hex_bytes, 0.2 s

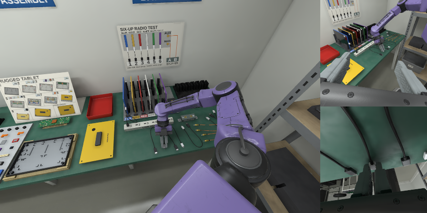R 24 712 355, 6 82 -57, 99 0 10, 12. L -384 348 21, 62 29 73, 72 18 -67, 94. Base. Head -42 47. Camera 1534, 0 73 68, 100 0 0

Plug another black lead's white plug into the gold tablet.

6F87D86DF87271E8ABFFF800800800800800800000800800800800800
